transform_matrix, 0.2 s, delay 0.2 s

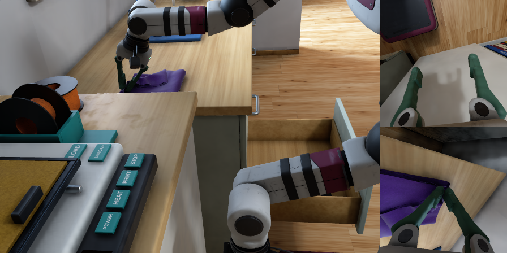R 630 -272 795, 39 1 -92, 92 0 39, 2. L 284 212 592, 0 0 -100, 0 100 0, 100. Camera 276 648 1239, 17 -83 -53, -99 -14 -9
right matrix: -0.001 0.922 0.387 0.630 1.000 -0.004 0.012 -0.272 0.012 0.387 -0.922 0.795; gripper: 0.002
left matrix: -1.000 0.000 0.000 0.284 0.000 1.000 0.000 0.212 0.000 0.000 -1.000 0.592; gripper: 0.100

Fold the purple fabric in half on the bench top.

right matrix: -0.001 0.921 0.390 0.633 1.000 -0.004 0.011 -0.272 0.012 0.390 -0.921 0.790; gripper: 0.000
